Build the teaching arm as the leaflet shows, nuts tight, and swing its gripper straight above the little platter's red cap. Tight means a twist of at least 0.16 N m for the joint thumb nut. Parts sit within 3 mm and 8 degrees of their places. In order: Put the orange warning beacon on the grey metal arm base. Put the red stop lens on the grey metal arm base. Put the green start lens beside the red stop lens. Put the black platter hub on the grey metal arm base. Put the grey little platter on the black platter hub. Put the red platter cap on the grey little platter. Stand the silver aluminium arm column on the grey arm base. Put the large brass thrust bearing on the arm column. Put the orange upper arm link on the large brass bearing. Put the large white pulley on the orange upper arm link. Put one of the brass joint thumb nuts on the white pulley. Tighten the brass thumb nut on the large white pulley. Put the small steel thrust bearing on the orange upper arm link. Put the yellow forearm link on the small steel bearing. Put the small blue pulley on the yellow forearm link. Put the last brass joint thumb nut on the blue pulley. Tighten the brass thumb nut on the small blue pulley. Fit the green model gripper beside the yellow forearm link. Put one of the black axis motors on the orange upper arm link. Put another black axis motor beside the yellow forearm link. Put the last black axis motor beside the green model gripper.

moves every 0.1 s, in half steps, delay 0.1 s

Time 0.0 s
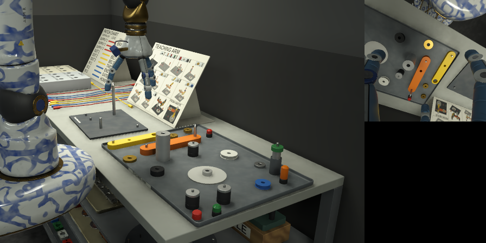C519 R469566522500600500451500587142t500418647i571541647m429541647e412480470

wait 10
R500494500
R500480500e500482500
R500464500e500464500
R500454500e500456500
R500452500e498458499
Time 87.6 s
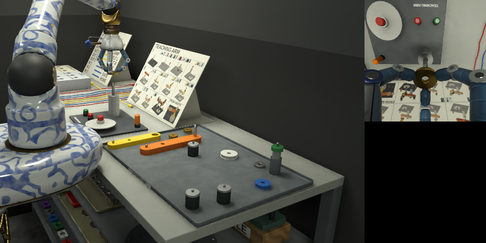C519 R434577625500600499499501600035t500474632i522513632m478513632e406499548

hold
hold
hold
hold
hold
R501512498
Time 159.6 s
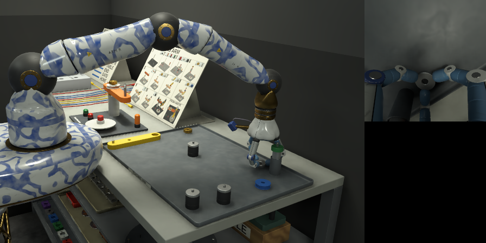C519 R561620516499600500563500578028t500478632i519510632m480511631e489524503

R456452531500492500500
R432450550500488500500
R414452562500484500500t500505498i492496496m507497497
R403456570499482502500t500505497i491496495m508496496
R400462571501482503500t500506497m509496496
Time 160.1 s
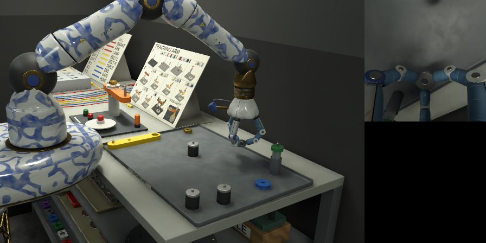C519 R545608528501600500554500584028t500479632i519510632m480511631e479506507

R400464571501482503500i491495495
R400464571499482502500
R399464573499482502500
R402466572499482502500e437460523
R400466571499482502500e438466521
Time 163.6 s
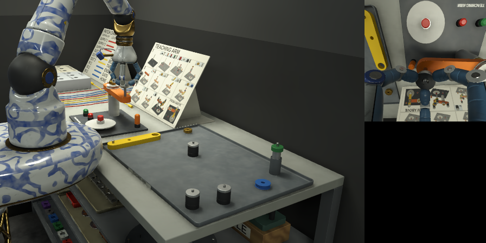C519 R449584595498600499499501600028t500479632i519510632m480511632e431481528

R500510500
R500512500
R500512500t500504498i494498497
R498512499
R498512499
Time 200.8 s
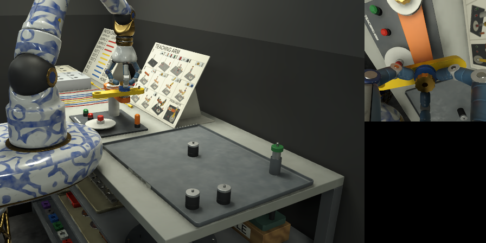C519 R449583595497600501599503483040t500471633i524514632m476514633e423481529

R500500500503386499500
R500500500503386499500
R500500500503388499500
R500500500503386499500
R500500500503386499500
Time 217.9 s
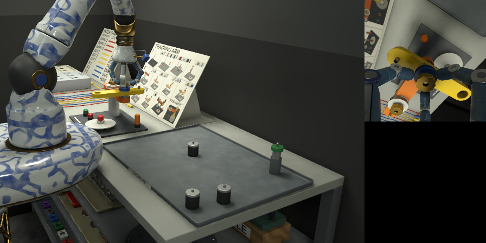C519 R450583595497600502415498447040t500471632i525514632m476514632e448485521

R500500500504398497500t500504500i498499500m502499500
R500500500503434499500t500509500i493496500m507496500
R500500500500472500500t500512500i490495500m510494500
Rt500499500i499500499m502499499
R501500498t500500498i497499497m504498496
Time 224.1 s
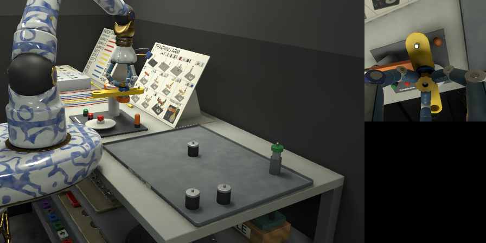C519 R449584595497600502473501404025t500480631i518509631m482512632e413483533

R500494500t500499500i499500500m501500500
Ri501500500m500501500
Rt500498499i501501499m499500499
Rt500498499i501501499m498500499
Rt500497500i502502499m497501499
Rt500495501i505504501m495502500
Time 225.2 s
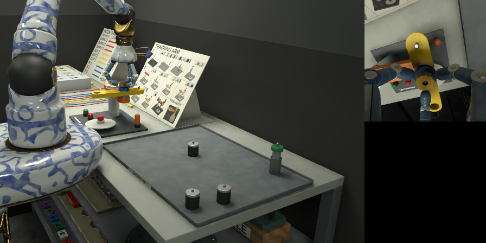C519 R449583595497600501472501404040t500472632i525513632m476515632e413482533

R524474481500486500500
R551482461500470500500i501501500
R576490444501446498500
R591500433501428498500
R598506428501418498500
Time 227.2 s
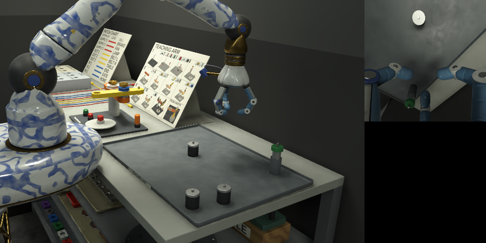C519 R541586526498600500569501573043t500470632i526515632m475515632e468492506

R599512426500416496500
R595514431500418496500
R582516442501430498500
R567518452501444498500
R544516469499468497500
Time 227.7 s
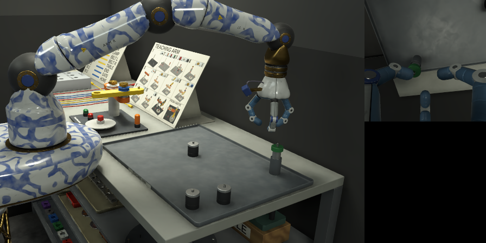C519 R564589509498600501508499600043t500470632i526515632m475515632e486513494

R525514484499488497500
R513510493
hold
hold
R499498502
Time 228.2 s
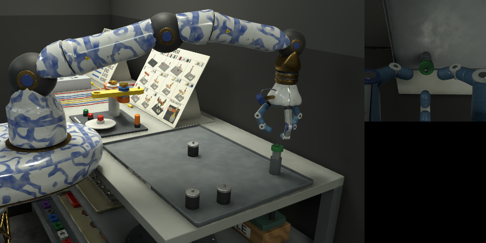C519 R571593504499600501493499600043t500470632i526515632m475515632e491524492

R499502502
R499514502500498500500
R498528504
R498538504
R499540502
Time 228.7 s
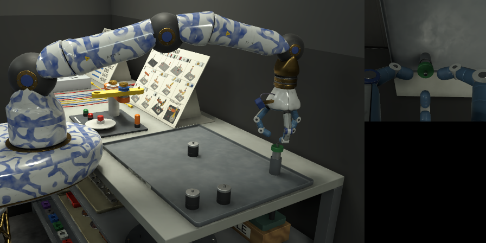C519 R571597505500600501492499600043t500470632i526515632m475515632e491524492

R498532499
R498522499t500504500i498499500m502499500
R500512500t500509500i493496500m507496500
R500506500t500512500i490494500m510494500
R500502500t500499500i499500500m501500500
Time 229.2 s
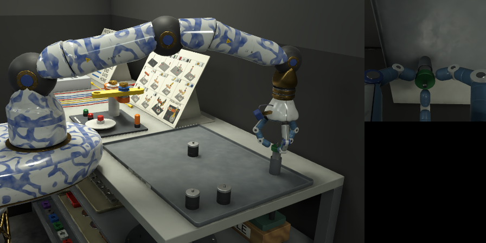C519 R570603505500600501492499600034t500476632i522513633m478512632e492526492

Rt500501498i496498497m503498497
Rt500505496i492495494m508495494
Rt500508496i489494493m511494493
R500496500
R500484500t500508496i489494494m511494494
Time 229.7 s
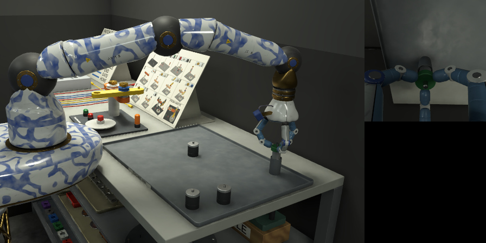C519 R570604505500600501492499600028t500478631i520511631m481511631e492526492

R500468500
R500446500
R494432503
R468428517
R438436535
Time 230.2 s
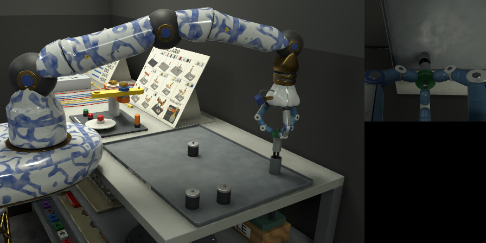C519 R569591506500600501492499600028t500478632i520511631m481511631e490522492

R413454546
R401470553499502502500
R395478555
R394480556
R394482556
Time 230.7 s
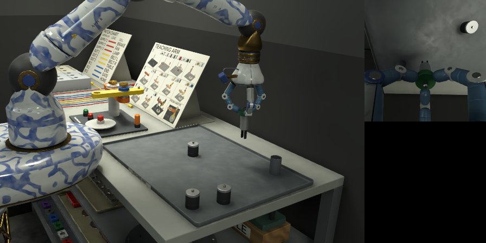C519 R548582517500600500493500600028t500478632i520511631m481511631e473494495

R396484557499502502500
R396484557
R395482559
R396482557501502503500
R396482557
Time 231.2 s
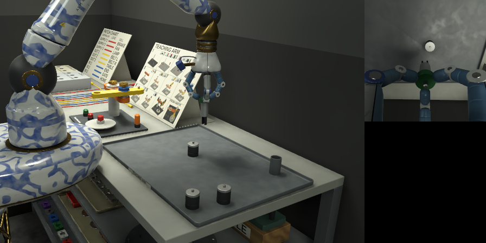C519 R516577535501600500494500600028t500478632i520511631m481511631e454479499

R396482557
R395484559
R395484559499502502500
R395482559
R395482559
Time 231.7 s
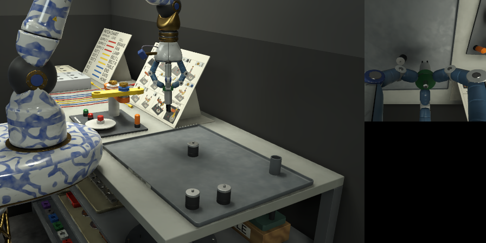C519 R488573550500600499496501600028t500478632i520511631m481511631e438472500

R393482558
R395482559502502501500
R395482559
R396484557501502503500
R395484559
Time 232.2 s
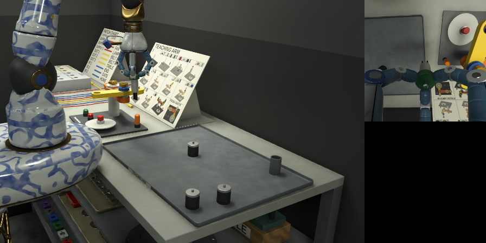C519 R462569564501600500497500600028t500478632i520511631m481511631e427469500

R395484559
R397486556i488495494
R410492549500502500500
R428496540
R451504528501500503500
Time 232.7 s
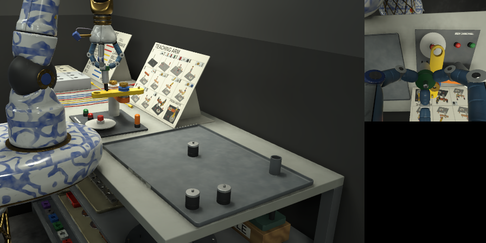C519 R435565579501600499498501600028t500478632i519511632m481511631e423470506

R469508515
R485504508
hold
hold
hold
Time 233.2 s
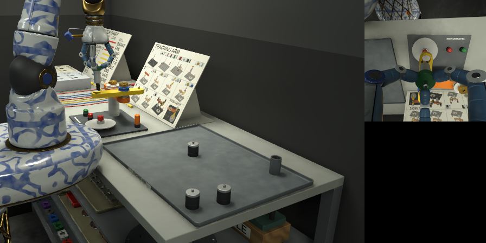C519 R428566583500600499498501600028t500478632i519511632m481511632e423471509

R500502500503500504500
R498506499507500508500
R499508497507500508500
R501508498
R500510500m512495493
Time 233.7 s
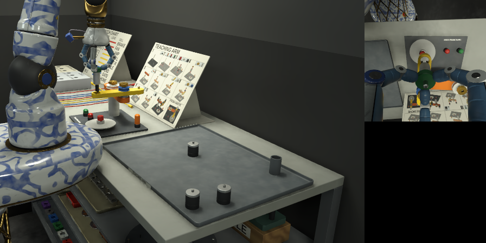C519 R427568583495600503499497600028t500478632i519511632m481511632e423471508

R500510500
R500510500
R500510500
R500512500
R500510500
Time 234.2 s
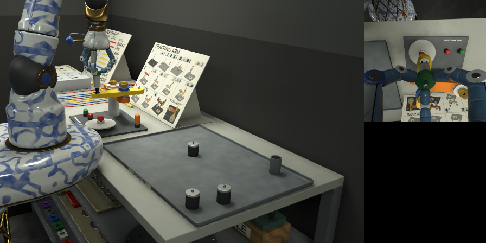C519 R427570583495600503499497600028t500478632i519511632m481511632e424471509

R500510500
R500510500
R500510500
R500510500
R500510500
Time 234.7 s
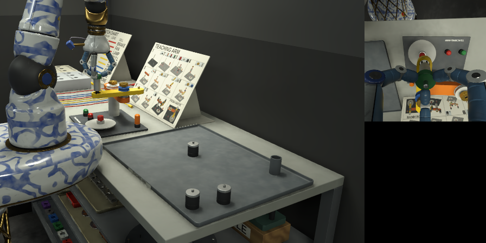C519 R427573583495600503499497600028t500479632i519511632m481511632e424472510

R500510500
R500510500
R500510500
R500512500
R501512498
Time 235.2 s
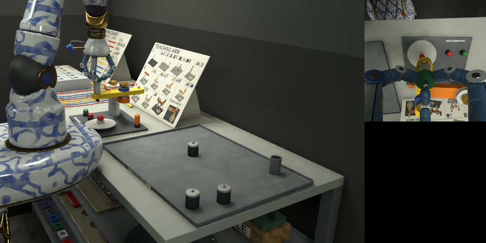C519 R427576583495600503499497600028t500479632i519511632m481511632e425472512

R500510500
R500510500
R500510500
R500510500
R500510500
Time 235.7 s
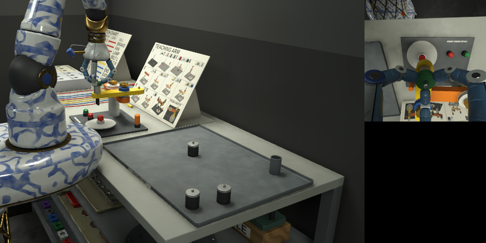C519 R427580583495600503499497600028t500479632i519511632m481511632e426473513

R500510500
R500510500
R500512500
R500512500
R500510500
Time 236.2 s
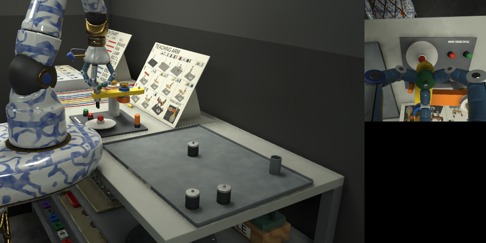C519 R427583583495600503499497600028t500479632i519511632m481511632e427474515

R500510500
R500510500
R500510500
R500510500
hold
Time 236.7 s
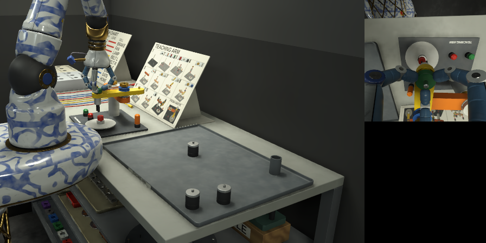C519 R427586583495600503499497600028t500479632i519511632m481511632e428475516

hold
hold
Rt500504498i493497496m507497497
R500496500t500501500i499500500m501500500
Rt500499500i501500500m499500500
Rt500498500i502501500m498501500
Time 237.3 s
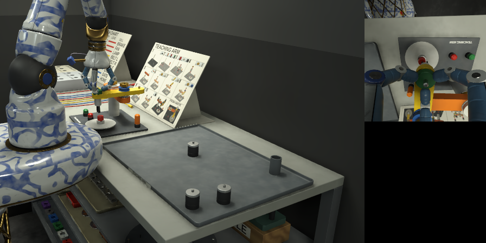C519 R427586584495600503499497600028t500478632i519511632m481511632e428475517

Rt500497500i502501500m498501500
Rt500497500i503502500m497502500
Rt500494500i505503500m495503500
hold
Rt500496501m497502501
R501496498
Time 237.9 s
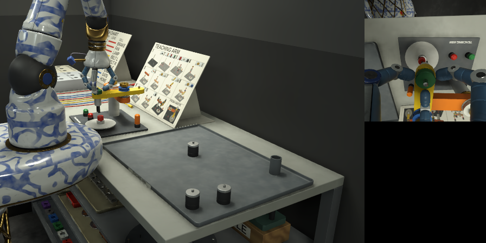C519 R427586584495600503499497600039t500473632i524514632m476514632e428475517

R501484498
R502470496
R512460486
R529458468
R554474443
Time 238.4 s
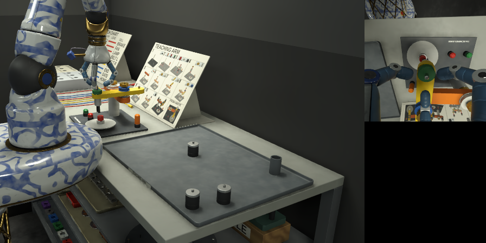C519 R428581582495600503499497600043t500470633i526515632m474515633e426473513

R572494423498498499500
R580510411
R581516410498498499500
R580518411
R581520410497498496500
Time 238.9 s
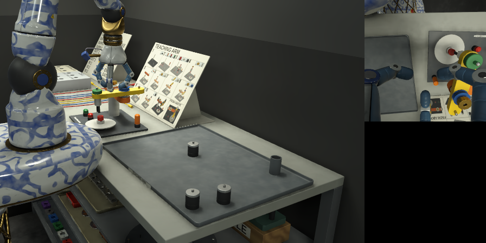C519 R446579562495600503497497600044t500470633i526515632m474515633e424469499

R581522410
R581522410
R578520411
R578520411496498498500
R580522407
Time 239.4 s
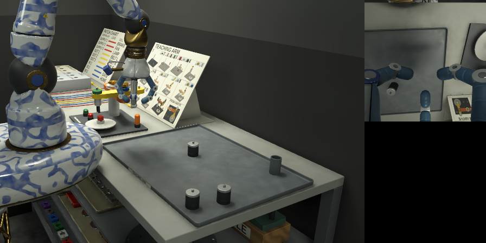C519 R468585538496600503496497600044t500470633i526515632m474515633e426468494

R580522407497498496500
R579520409
R577520410
R578522406
R580522407497498496500
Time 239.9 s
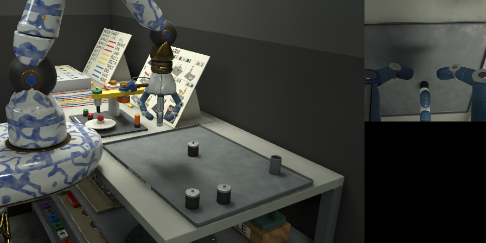C519 R488590513497600502495497600044t500470633i526515632m474515633e437470491

R577522408
R578522406
R578522406496498498500
R576520407
R576522407497498496500e557536474
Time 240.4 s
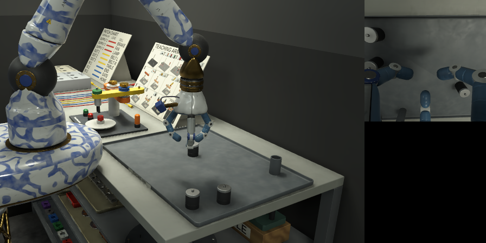C519 R509596488498600502493498600044t500470633i526515632m474515633e452477484

R575524409
R564524423
R551524439
R536522458
R521518475
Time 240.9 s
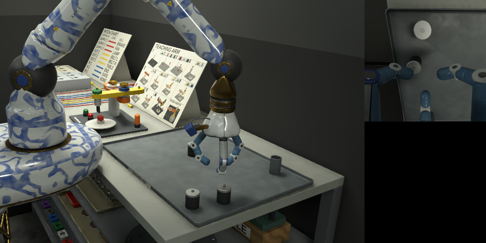C519 R525601468498600501493499600044t500470633i526515632m474515633e466487476

R509510487
hold
hold
hold
hold
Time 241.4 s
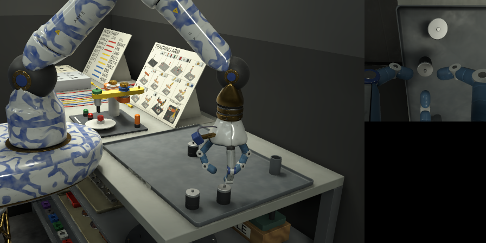C519 R529605463499600501493499600044t500470633i526515632m474515633e469489474

R500512500
R500524500
R502538501
R499546502
R500544500
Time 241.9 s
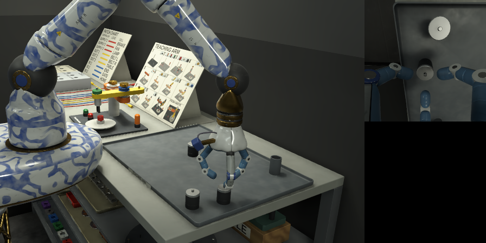C519 R529608463499600501493499600044t500470633i526515632m474515633e471492474

R500534500
R500522500
R500514500i498499501m503498500
R500508500t500506500i493496501m507496500
R500506500t500509500i490494500m510494500
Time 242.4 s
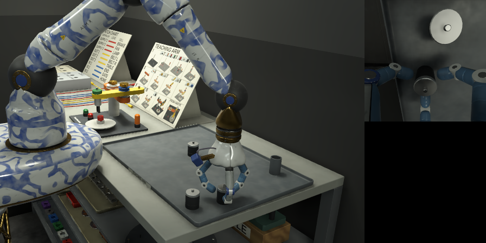C519 R529618463499600501493499600043t500470633i526515632m474515633e475496473

Rt500512500i493496500m505497500
Rt500499500i499500499m501499499
Rt500502496i492496494m508496494
R499502502t500508493i484491488m516491489
R499498502t500513492i480489486m519489486
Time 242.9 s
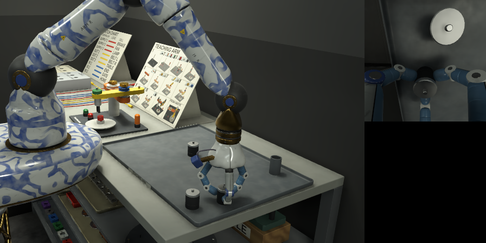C519 R529619463499600501493499600030t500476633i520511633m480511633e475496473

R498486504i481490487m518490487
R495472509
R482466529498500499500
R470466552
R455464578500502500500i482490488
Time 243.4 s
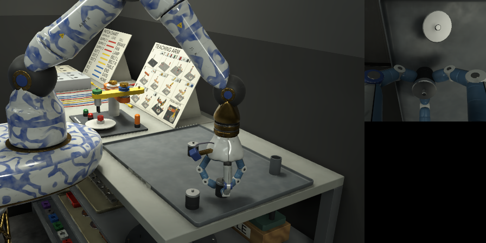C519 R528614466500600500493500600028t500477632i519510632m481510632e472493475

R445462593500504500500
R439464599500506500500
R439466604
R439468604501504503500
R439468604501504503500
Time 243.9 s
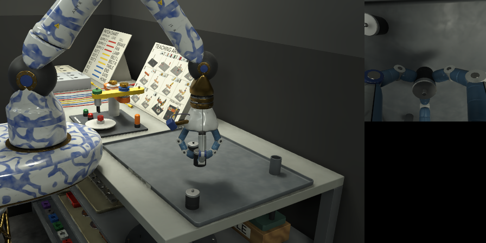C519 R515606487501600499496501600028t500477632i519510632m481510632e459481488

R439468604502504501500
R440468602502504501500
R439468604501504503500
R438466605501504503500
R439466604502504501500
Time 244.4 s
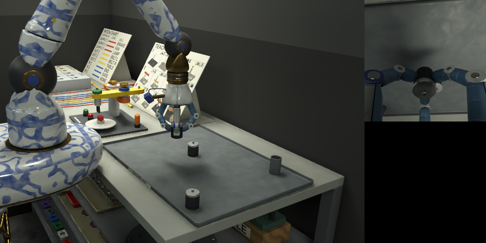C519 R497596518500600499500501600028t500477632i519510632m481510632e445475497

R439468604502504501500
R438468605501504503500
R442468603501504503500
R441468604502504501500m519491488
R440468602500504500500
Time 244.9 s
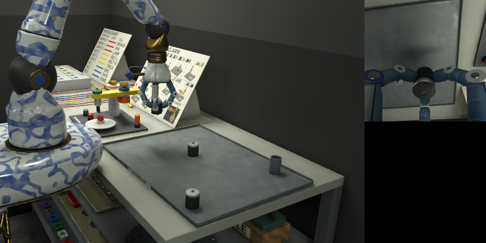C519 R481587546500600499504501600028t500477632i519510632m481510632e436472503

R438468601500504500500
R440468602502504501500e483508539
R440470602502504501500
R439468604502504501500
R440468602502504501500
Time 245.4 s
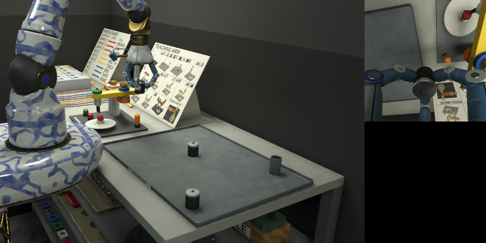C519 R464579574500600499508501600028t500477632i519510632m482510632e431474513

R440468602502504501500
R440470602502504501500
R440468602502504501500
R438468601502504501500
R437470603503506499500
